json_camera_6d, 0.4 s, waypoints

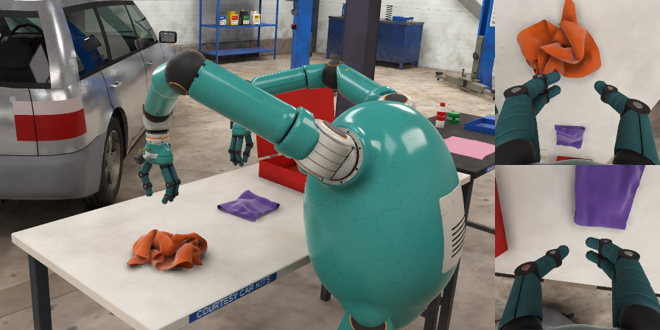R -19 -18 1949, -4 95 31, -51 25 -83, 25, tips 0 -22 145, 12 20 147, -12 20 147. L -239 78 1557, -3 95 31, -81 -21 55, 51, tips 0 35 145, 12 -33 147, -12 -34 147. Base. Camera 717, 4 -95 -30
{"right": {"position": [-0.019, -0.018, 1.949], "rotation": [0.862, 0.186, -0.471, -0.505, 0.250, -0.826], "gripper": 0.025, "thumb": [0.000, -0.022, 0.145], "index": [0.012, 0.020, 0.147], "middle": [-0.012, 0.020, 0.147]}, "left": {"position": [-0.239, 0.078, 1.557], "rotation": [-0.588, 0.231, -0.775, -0.808, -0.206, 0.552], "gripper": 0.051, "thumb": [0.000, 0.035, 0.145], "index": [0.012, -0.033, 0.147], "middle": [-0.012, -0.034, 0.147]}, "base": [0.000, 0.000, 0.000]}

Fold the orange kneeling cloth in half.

{"right": {"position": [-0.019, -0.017, 1.950], "rotation": [0.863, 0.187, -0.469, -0.504, 0.253, -0.826], "gripper": 0.025, "thumb": [0.000, -0.021, 0.145], "index": [0.012, 0.020, 0.147], "middle": [-0.012, 0.020, 0.147]}, "left": {"position": [-0.238, 0.078, 1.558], "rotation": [-0.589, 0.229, -0.775, -0.808, -0.205, 0.553], "gripper": 0.050, "thumb": [0.000, 0.035, 0.145], "index": [0.012, -0.033, 0.147], "middle": [-0.012, -0.033, 0.147]}, "base": [-0.019, 0.046, 0.078]}
